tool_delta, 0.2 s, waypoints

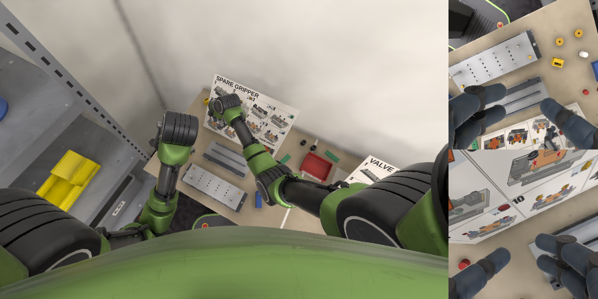R -29 838 502, 0 100 0, 63 0 -78, 23, tips 0 -21 145, 12 20 147, -12 20 147. L -139 617 279, 0 100 -1, -53 1 85, 32, tips 0 25 146, 12 -24 146, -12 -24 147. Base. Head -4 67. Camera 965, 0 92 39, 100 0 0

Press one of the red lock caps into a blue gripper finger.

R500500500500500500501i500500500m500500500 L501500500500500501501t500500500i500501500m500500500 B567529564
